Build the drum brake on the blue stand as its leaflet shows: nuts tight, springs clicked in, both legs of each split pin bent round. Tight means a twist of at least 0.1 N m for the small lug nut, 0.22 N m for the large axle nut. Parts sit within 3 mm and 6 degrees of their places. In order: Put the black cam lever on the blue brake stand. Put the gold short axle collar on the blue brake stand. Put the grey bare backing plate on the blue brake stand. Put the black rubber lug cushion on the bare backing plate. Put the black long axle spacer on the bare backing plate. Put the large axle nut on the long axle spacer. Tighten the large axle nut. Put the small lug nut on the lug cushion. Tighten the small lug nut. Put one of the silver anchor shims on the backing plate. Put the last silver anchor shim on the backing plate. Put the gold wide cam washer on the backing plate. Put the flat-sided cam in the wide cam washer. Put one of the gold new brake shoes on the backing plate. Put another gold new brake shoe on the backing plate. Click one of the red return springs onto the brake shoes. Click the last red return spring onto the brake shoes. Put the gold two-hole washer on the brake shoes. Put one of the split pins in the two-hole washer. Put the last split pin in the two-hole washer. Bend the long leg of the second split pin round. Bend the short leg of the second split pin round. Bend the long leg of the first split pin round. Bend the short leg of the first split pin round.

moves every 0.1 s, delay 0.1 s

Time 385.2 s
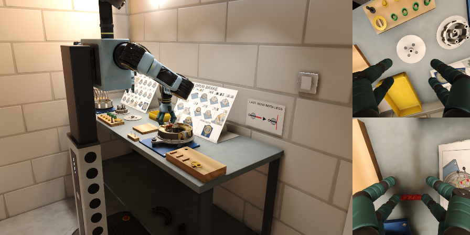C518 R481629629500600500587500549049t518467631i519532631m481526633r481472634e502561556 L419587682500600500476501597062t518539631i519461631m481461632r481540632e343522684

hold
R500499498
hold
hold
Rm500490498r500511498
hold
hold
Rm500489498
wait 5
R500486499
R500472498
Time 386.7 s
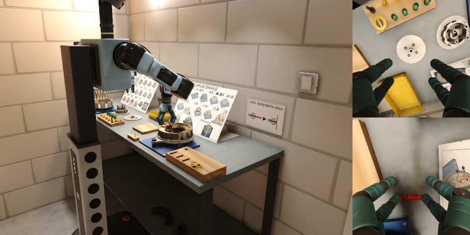C518 R481629629500600500587500549049t518467631i519532631m481526633r481473634e503561556 L419587682500600499476501597062t518539631i519461631m481461632r481540632e343522684

R503459496500499500500
R507453493500498500500
R516450488500496500500
R526448482500495500500e520475482
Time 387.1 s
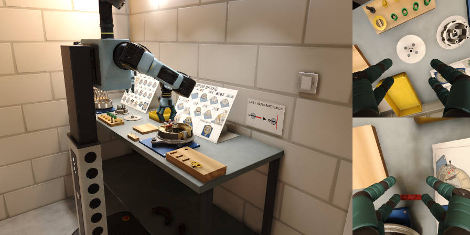C518 R483617628500600500587499550049t518467631i519532631m481526633r481473634e506557554 L419587682500600499476501597062t518539631i519461631m481461632r481540632e343522684

R534448477500493500500e522472476
R539449473499492501500
R539458473499492501500
R535469476499493501500
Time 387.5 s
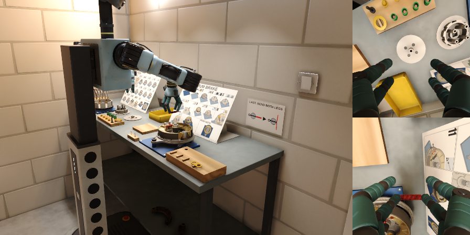C518 R493601621500600501583499556049t518467631i519532631m481526633r481473634e513548545 L419587682500600499476501597062t518539631i519461631m481461632r481540632e343522684

R524482483499495500500
R513491490
R505496495
hold
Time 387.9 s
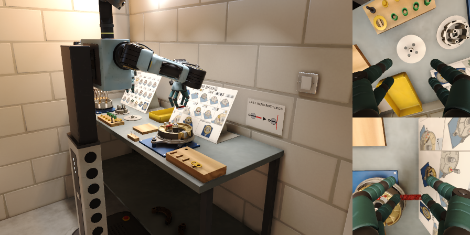C518 R501595616500600500580500560049t518467631i519532631m481526633r481473634e515546541 L419587682500600500476501597062t518539631i519461631m481461632r481540632e343522684

hold
hold
B498497500
B493489500
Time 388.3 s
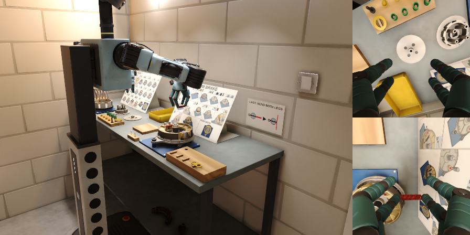C518 R501595615500600500580500560049t518467631i519532631m481526633r481473634e515546540 L419587682500600499476501597062t518539631i519461631m481461632r481540632e343522683

B485477501
B476465501
B470456501
B466450501
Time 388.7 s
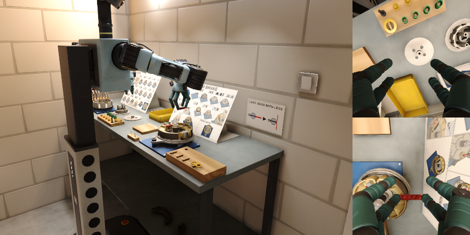C518 R501595600500600500580500560049t518467631i519532631m481526633r481473634e515546524 L419587667500600499475501597062t518539631i519461631m481461632r481540632e342522668

B465448501
B466450501
B469454501
B474462501
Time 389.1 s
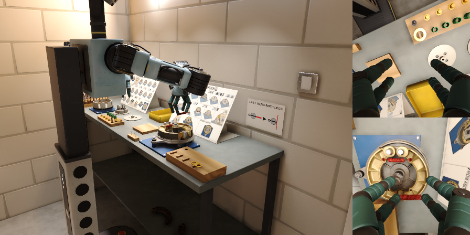C518 R501595575500600500580500561049t518467631i519532631m481526633r481473634e515546501 L418587641500600500475500597062t518539631i519461631m481461632r481540632e342522643

B481472500
B490485500
hold
hold
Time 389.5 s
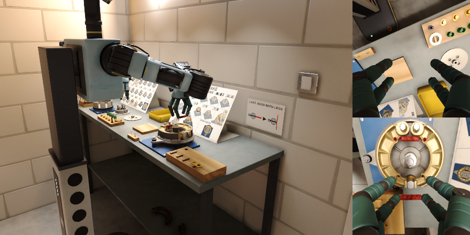C518 R501595566500600500579500561049t518467631i519532631m481526633r481473634e515546491 L418587631500600500475500597062t518539631i519461631m481461632r481540632e342522633

hold
hold
hold
hold
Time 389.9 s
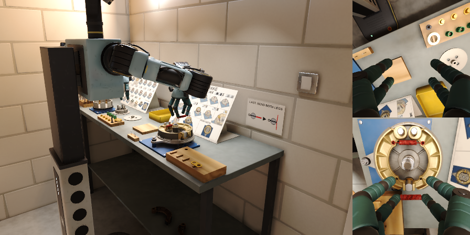C518 R501595567500600500579500561049t518467631i519532631m481526633r481473634e515546491 L418587633500600499475501597062t518539631i519461631m481461632r481540632e342522633

hold
hold
hold
hold
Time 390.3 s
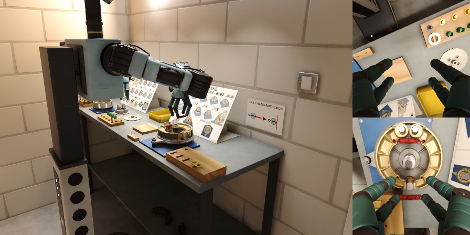C518 R501595567500600500579500561049t518467631i519532631m481526633r481473634e515546492 L418587633500600499475501597062t518539631i519461631m481461632r481540632e342522633

hold
hold
R500501495507500505500
R500503493514501511500
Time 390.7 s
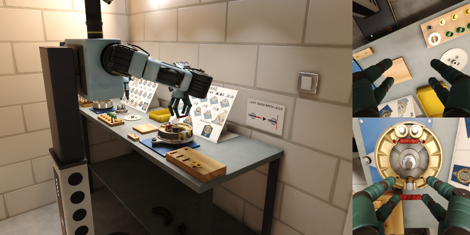C518 R501595566499600501579500561049t518467631i519532631m481526633r481473634e515546491 L418587632500600500475501597062t518539631i519461631m481461632r481540632e342522633

R501506491523501517500
R501508491528500521500
R501509493531500523500
R500510496532500524500
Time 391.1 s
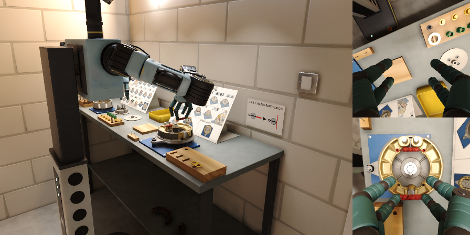C518 R500597565479594527579501561049t518467631i519532631m481526633r481473634e514550474 L418587632500600499475501597062t518539631i519461631m481461632r481540632e342522633

R501510497532500524500
R501511498532501524500
R502512498532501523500
R502513498531501522500
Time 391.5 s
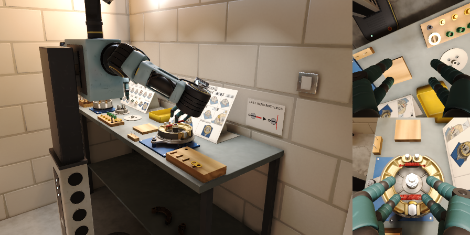C518 R500600565457571555579501561049t518467631i519532631m481526633r481473634e508556460 L418587632500600499475501597062t518539631i519461631m481461632r481540632e342522633

R502516499525501518500
R501519499518502513500
R500516499511501507500
hold
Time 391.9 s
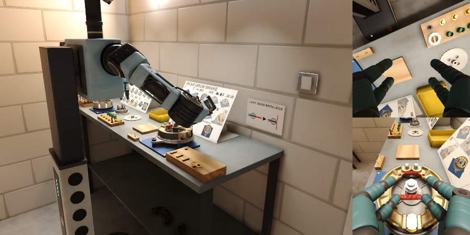C518 R500605565447549569580500560049t518467631i519532631m481526633r481473634e502562457 L418587632500600500475501597062t518539631i519461631m481461632r481540632e342522633

hold
hold
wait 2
R500501498
R501503497500501500500
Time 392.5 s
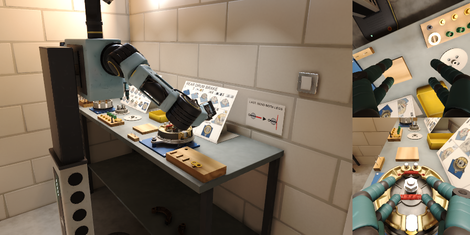C518 R500606565447547571580499560049t518467631i519532631m481526633r481473634e501563457 L418587632500600500475501597062t518539631i519461631m481461632r481540632e342522634

R502505496
R502505496
R501504496
hold
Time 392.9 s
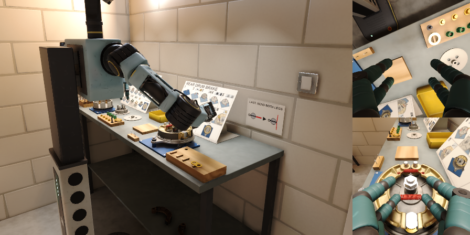C518 R501607564448547571580500560049t518467631i519532631m481526633r481473634e501564456 L418587632500600500475501597062t518539631i519461631m481461632r481540632e342522634

hold
hold
hold
R500502498
R501504497
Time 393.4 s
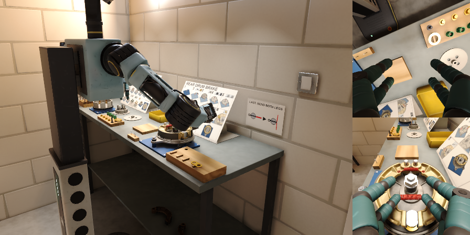C518 R501608564448547571580500560049t518467631i519532631m481526633r481473634e501564456 L418587632500600500475501597062t518539631i519461631m481461632r481540632e342522634

R502506497
R503506496
R503505495
R504504494
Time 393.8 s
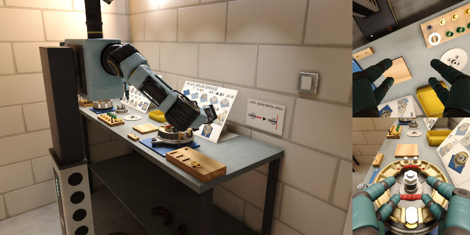C518 R502610563447547571580500560049t518467631i519532631m481526633r481473634e500564456 L418587632500600500475501597062t518539631i519461631m481461632r481540632e342522634

R503503494
hold
hold
hold
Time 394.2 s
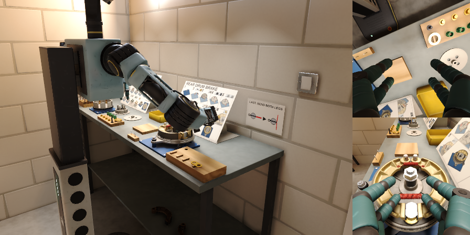C518 R503611562447547571580500560049t518467631i519532631m481526633r481473634e500564456 L418587632500600500475501597062t518539631i519461631m481461632r481540632e342522633

hold
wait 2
R499500498
hold
hold
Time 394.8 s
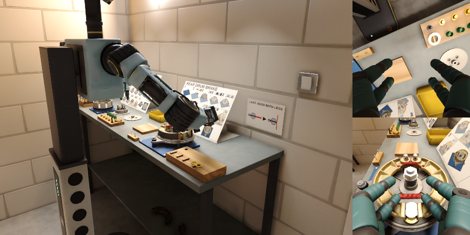C518 R503611562448547571580500560049t518467631i519532631m481526633r481473634e500564456 L418587632500600500475501597062t518539631i519461631m481461632r481540632e342522634

hold
hold
R500501498
R500502498
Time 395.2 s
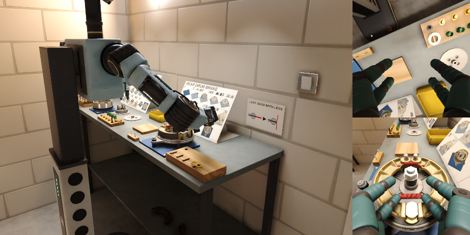C518 R502611562448547571580499560049t518467631i519532631m481526633r481473634e500564456 L418587632500600500475501597062t518539631i519461631m481461632r481540632e342522634

R500503498
hold
R500503498
R500504498e502499502
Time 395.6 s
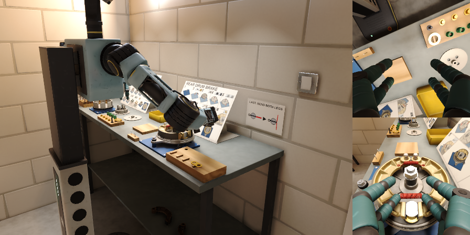C518 R503611562448547571580500560049t518467631i519532631m481526633r481473634e500564456 L418587632500600500475501597062t518539631i519461631m481461632r481540632e342522634

R500500499
Rr500508499
hold
hold
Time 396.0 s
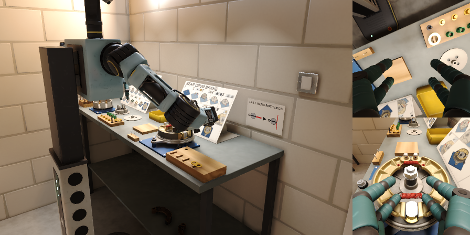C518 R503611562447547571580500560049t518467631i519532631m481526634r481473634e501564456 L418587632500600499475501597062t518539631i519461631m481461632r481540632e342522634

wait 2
R499499498
R499497498
R499496498
hold
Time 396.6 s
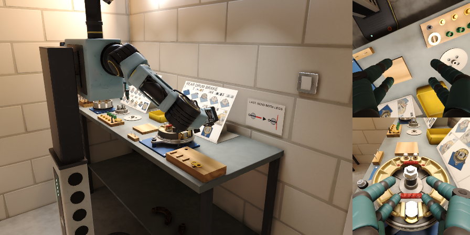C518 R503611562447547571580500560049t518467631i519532631m481527634r481473634e501564456 L418587632500600499475501597062t518539631i519461631m481461632r481540632e342522633

R499496499
R499496499500500500500
hold
hold
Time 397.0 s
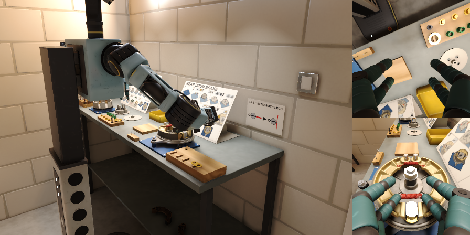C518 R503610562447547571580500560049t518467631i519532631m481527634r481473634e501563455 L419587632500600500475501597062t518539631i519461631m481461632r481540632e342522633

R499499499
Rm500495499r500504499
Rm500501500r500499500
R499497499t500498500i500502500m500503500r500497500
R499491499t500496500i500504500m500504500r500496500
R501486491498500498500t500499500i500501500
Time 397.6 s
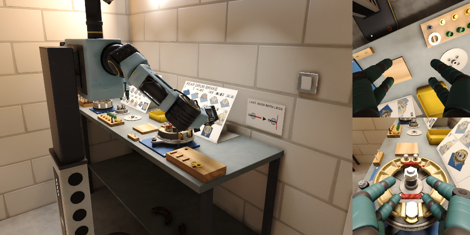C518 R503609562447547571580500560052t518465631i519534631m481529634r481471634e501563455 L418587632500600500475501597062t518539631i519461631m481461632r481540632e342522633

R504483478493500495500t500502500i500499500m500506499r500494499
R507485462487500491500m500506498r500494498
R510490449482500487500m500503498r500497498
R512496440479500484500m500500498r500500498
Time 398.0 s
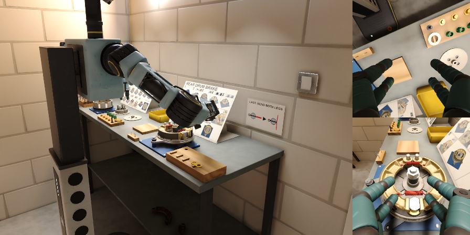C518 R504605555451556567580500559050t518467631i519533631m481534632r481466633e502555448 L418587632500600499475501597062t518539631i519461631m481461632r481540632e342522634

R513501435477499483500
R513504432476499483500r500501499
R513506431475499482500m500499500r500501500
R513506430475500482500
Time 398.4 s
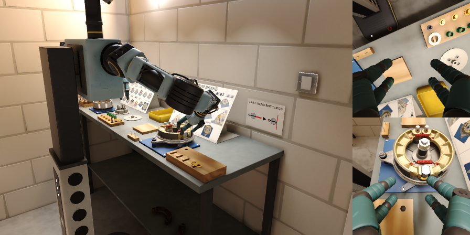C518 R509606531465581548580499560050t518467631i519533631m481533631r481467631e500541437 L418587632500600500475501597062t518539631i519461631m481461632r481540632e342522634

R513507430475500482500
R513507430475500482500
R513508431475500482500
R512509434475500483500
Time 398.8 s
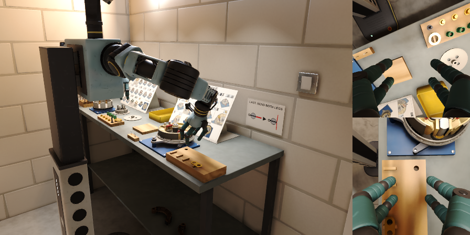C518 R514609509483596524580499559050t518467631i519533631m481533631r481467631e496529430 L418587632500600500475501597062t518539631i519461631m481461632r481540632e342522634

R512510437476500483500
R510512443478500485500
R509515450481500487500
R506514463486500490500
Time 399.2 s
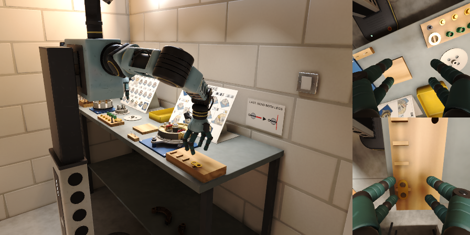C518 R518613490500600501580500560050t518467631i519533631m481533631r481467631e493522427 L418587632500600500475501597062t518539631i519461631m481461632r481540632e342522634

R504510477
hold
hold
hold
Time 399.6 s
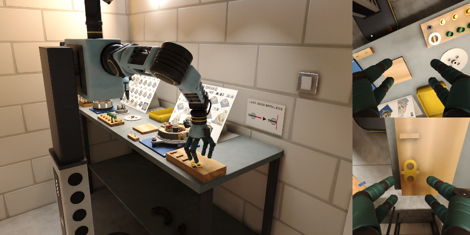C518 R519615485505600494580500559050t518467631i519533631m481533631r481467631e492521427 L418587632500600500475500597062t518539631i519461631m481461632r481540632e342522634

hold
hold
hold
R498500500
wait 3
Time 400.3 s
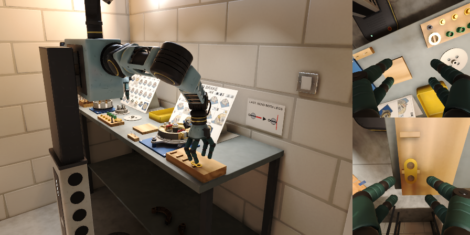C518 R519616485505600493580500560050t518467631i519533631m481533631r481467631e492522427 L418587632500600500475500597062t518539631i519461631m481461632r481540632e342522634

hold
Rt500495501i500505502m500505501r500495501
Rt500485502i500515503m500516502r500484502
Rt500475501i500526501m500526501r500474501
Rt500476500i500527499m500527499r500472499
Rt500482498i500520498m500520498
